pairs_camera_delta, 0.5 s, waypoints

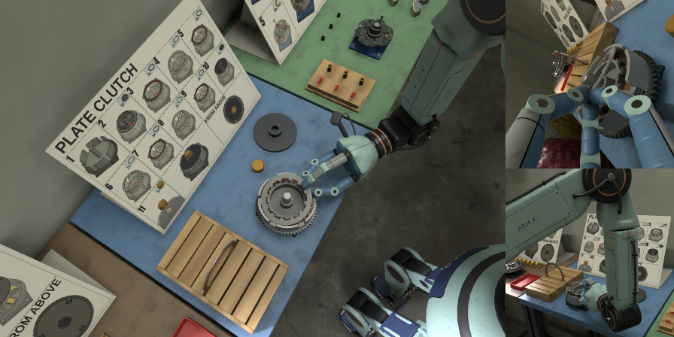R 114 32 709, -86 51 1, 19 31 93, 0, tips 0 -8 147, 5 5 146, -6 5 146. Base. Camera 747, -6 -41 -91

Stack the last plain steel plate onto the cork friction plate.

position x=+0 y=+0 z=+0 rotation rx=+0.1 ry=+0.0 rz=-0.1 grip=+10 thumb thumb_x=+0 thumb_y=-7 thumb_z=+0 index index_x=+4 index_y=+2 index_z=+0 middle middle_x=-4 middle_y=+2 middle_z=+1 | base forward=+0 left=+0 turn_left=+0.0
